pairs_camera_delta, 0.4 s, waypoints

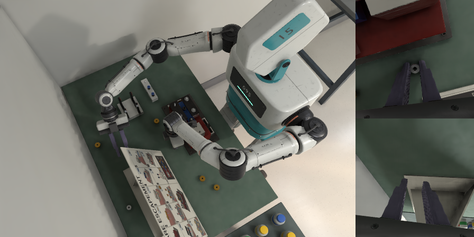R -242 148 1296, 23 89 41, 95 -30 13, 30. L -16 120 1364, 1 42 91, 35 85 -40, 18. Base. Camera 2118, -1 -42 -91

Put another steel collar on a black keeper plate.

L: position x=+1 y=-4 z=-11 grip=-17 | base forward=+0 left=+0 turn_left=+0.0
